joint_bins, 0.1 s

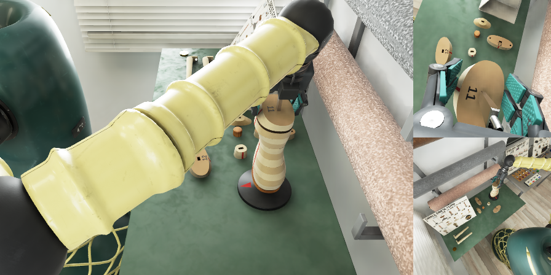R joints 118 35 81 99 129 75 -41, 691 16 264, -10 40 -91, 97 23 0, 75. Torso joints 405. Base. Camera 678 -607 698, -16 73 -66, 98 22 1

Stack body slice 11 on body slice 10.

128 128 128 128 128 128 128 202 128 128 128 128
